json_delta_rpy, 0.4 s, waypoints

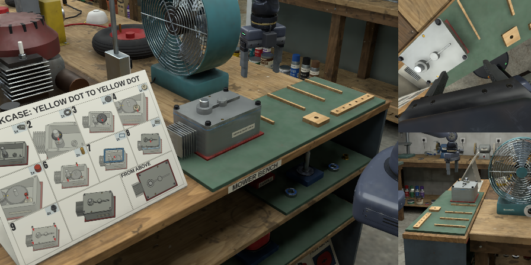R 505 2 212, 1 0 -100, -53 -85 0, 87. Base. Camera -48 1046 653, 52 -71 -48, -81 -59 0

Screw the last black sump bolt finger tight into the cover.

{"arm": {"position": {"x": -0.5, "y": -0.2, "z": 48.6}, "rotation": {"roll": -0.1, "pitch": 0.2, "yaw": 0.0}, "grip": 0.80}, "base": {"forward": 0.0, "left": 0.1, "turn_left": 0.0}}
